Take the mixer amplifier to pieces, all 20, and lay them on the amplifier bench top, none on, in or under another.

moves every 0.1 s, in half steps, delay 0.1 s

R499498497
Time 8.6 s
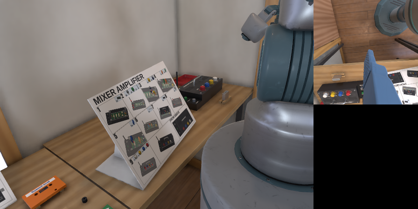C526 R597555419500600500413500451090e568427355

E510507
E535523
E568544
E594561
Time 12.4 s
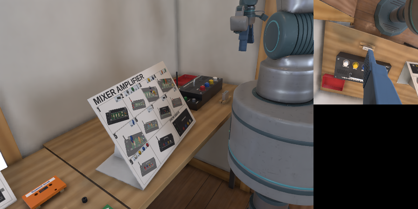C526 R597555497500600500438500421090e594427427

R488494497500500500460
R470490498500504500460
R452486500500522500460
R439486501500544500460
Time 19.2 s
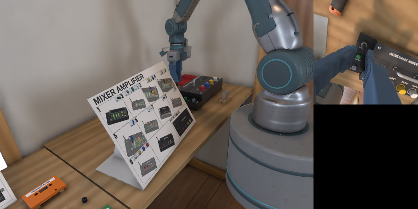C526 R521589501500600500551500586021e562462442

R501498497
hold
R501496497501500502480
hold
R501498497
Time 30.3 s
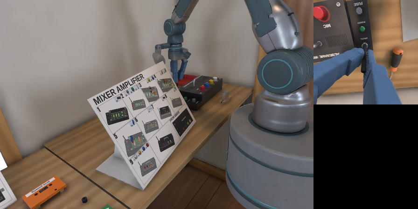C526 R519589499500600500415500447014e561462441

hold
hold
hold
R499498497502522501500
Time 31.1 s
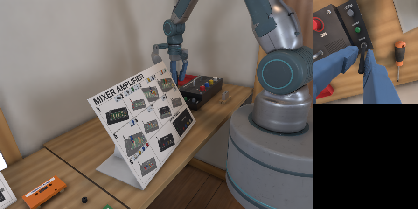C526 R518589499500600500400500492018e560462441

R504498502500602502500
R503496503500602502500
R503496503500602500500
R504498502500602500500
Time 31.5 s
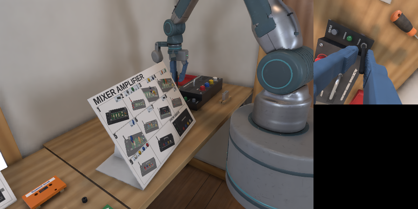C526 R518589500500600500423500564018e561462442

R507498501500602500500
R507498500500602500500
R507498499501602498500
R505498497500602498500
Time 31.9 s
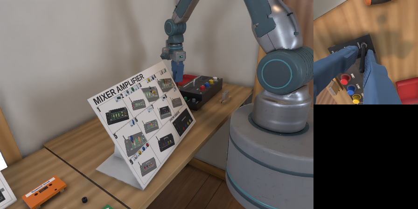C526 R520589501499600500488500599018e561462442

R504496494500602500500
R505496493502578500500
R502496495502538499500
hold
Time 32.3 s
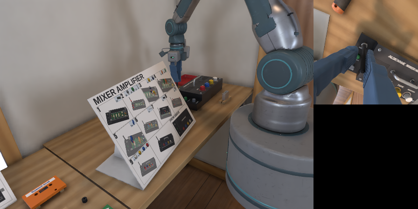C526 R521589500500600500549500587018e562462441

hold
R501498497
R501498497500500500483
R502500499
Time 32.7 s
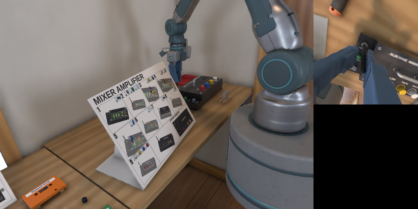C526 R520589500500600500550500586018e562462442

hold
hold
hold
hold
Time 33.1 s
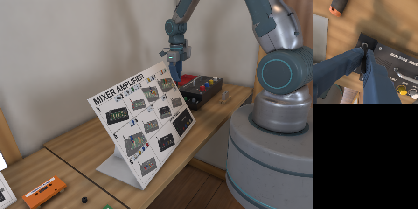C526 R520589500500600500551500586007e562462442

R502498499500476500500
R499498498500436500500
R497498499502408499500
R497498499502398499500
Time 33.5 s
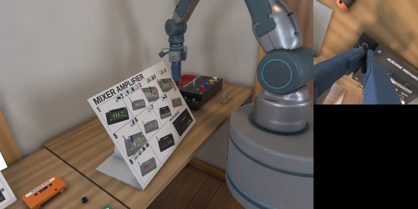C526 R520589500500600500513500599006e561462442

R496498499500398500500
R496498496500398500500
R495498495502398501500
R495498496500398500500
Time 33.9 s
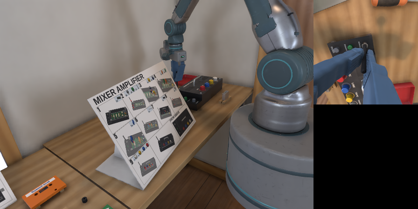C526 R519589500500600500441500580006e561462442

R496498495500398500500
R497498494501398501500
R498498492500398500500
R497498493500398500500
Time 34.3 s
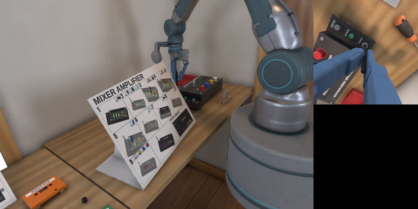C526 R519589500500600500401500517006e561462441

R499498492500398500500
R498498492500398500500
R500498492500422500514
R499498493500462500511
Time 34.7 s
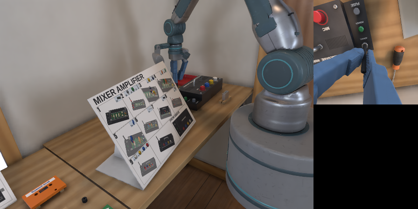C526 R519589499500600500414500450006e561462441

hold
hold
hold
hold
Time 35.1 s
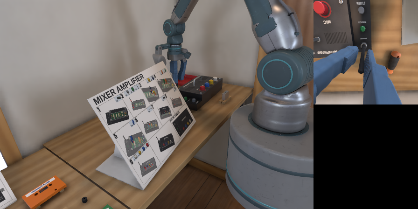C526 R518589499500600500416500446018e561462441

R501498498500524500500
R496498500500564500500
R495498502500592500500
R497496503502600501500
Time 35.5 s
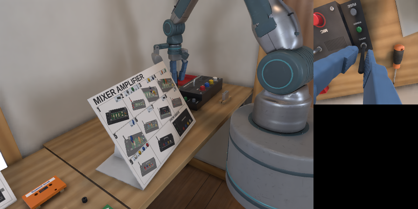C526 R518589499501600500401500483018e560462441

R501496504502602502500
R504498504500602502500
R505498503500602500500
R503498503500602500500
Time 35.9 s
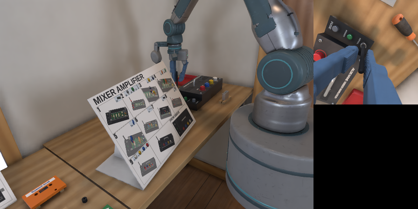C526 R518589501500600500417500556018e561462442

R506498501500602500500
R507498501500602500500
R507498500500602500500
R505498498500602500500
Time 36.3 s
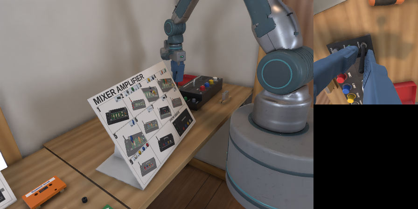C526 R519589501500600500479500598018e561462442

R505498495502602500500
R506498494502602500500
R505496495500578500500
R501496497499538498500
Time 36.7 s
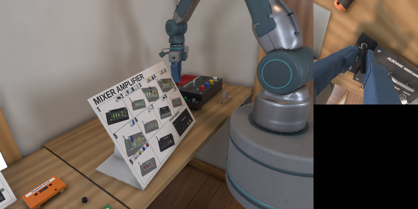C526 R520589501499600500547500588018e562462442

hold
R501498497500500500500
R501498497
hold
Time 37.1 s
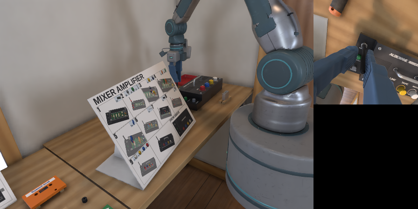C526 R520589501500600500551500586018e562462442

R501498497500500500483
hold
R501496497
hold
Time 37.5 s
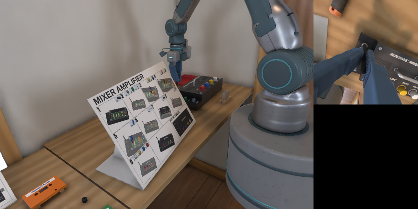C526 R520589500500600500551500586007e562462442

hold
hold
R500496500502476499500
R497496499502436499500
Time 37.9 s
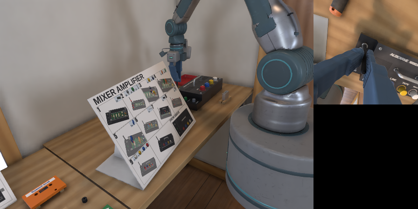C526 R520589500500600500545500589006e561462442

R496496497500408500500
R497496497500400500500
R496496497500398500500
R496496496500398500500
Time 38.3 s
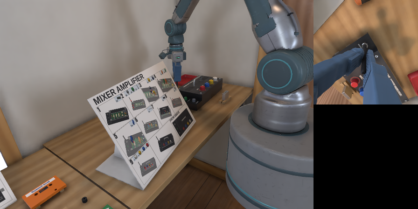C526 R520589500500600500475500597006e561462442

R495496497502398501500
R495496496502398501500
R496496495500398500500
R497496494500398500500
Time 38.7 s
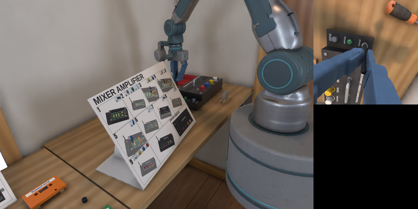C526 R519589500500600500415500553006e561462442

R497496495501398502500
R498496494500398500500
R499496492500398500500
R500496492500398500500
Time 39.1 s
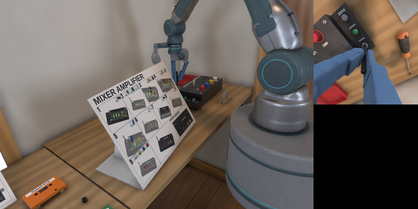C526 R519589500500600500402500479006e561462441

R499496494500422500514
R501496494500462500511
hold
hold
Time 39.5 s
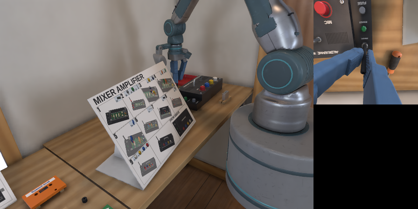C526 R519589499500600500416500446018e561462441

hold
R501498498
R498498499500522500500
R496498500500562500500
R496498500500592500500
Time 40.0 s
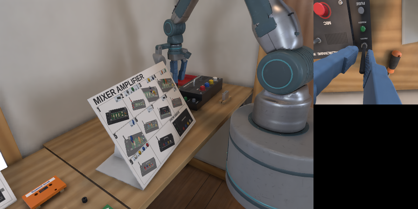C526 R518589499500600500410500457018e561462441

R499498502500602500500
R501496504502602502500
R502496504502602502500
R503498504500602500500
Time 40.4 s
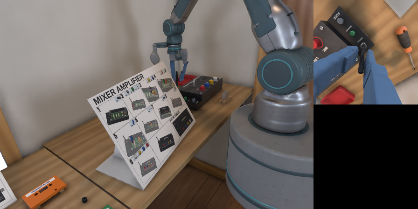C526 R518589500500600500405500530018e561462442

R503498503500602500500
R505498504500602500500
R507496501500602500500
R507498500500602500500
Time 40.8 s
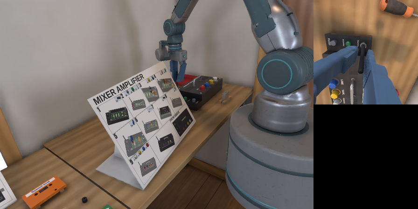C526 R519589501500600500452500588018e561462442

R507498499502602501500
R507498495502602500500
R506496492500602500500
R503496493500580500500
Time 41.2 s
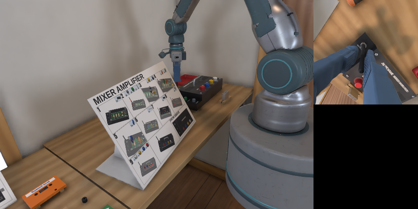C526 R520589501500600500526500597018e562462442

R500498496500538500500
hold
R501498497500500500500
hold
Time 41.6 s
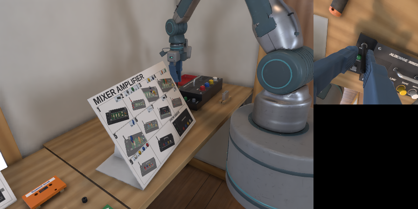C526 R520589501499600500551500586018e562462442

hold
R502498499500500500483
hold
hold
hold
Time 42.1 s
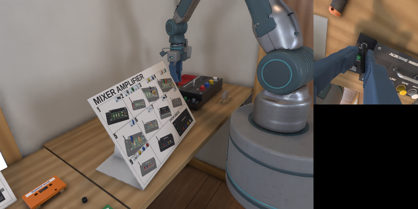C526 R521589501500600500551500586018e562462442

hold
R500496500
hold
hold
